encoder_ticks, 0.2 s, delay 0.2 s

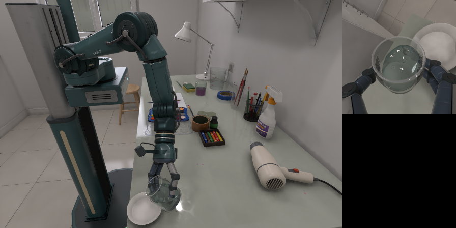R joints 96 -71 61 109 -96 43 -56, 285 -426 81, -11 -70 -71, -58 62 -52, 59, tips 0 -37 122, 10 37 123, -10 37 123. Torso joints 709. Camera 281 -742 495, 8 87 -49, 99 -11 -2
3143,1243,2746,3285,953,2538,1406,59,0,-37,122,10,37,123,-10,37,123,709

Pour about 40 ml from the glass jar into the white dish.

3145,1243,2745,3287,950,2537,1409,45,0,0,110,10,7,117,-10,7,116,708
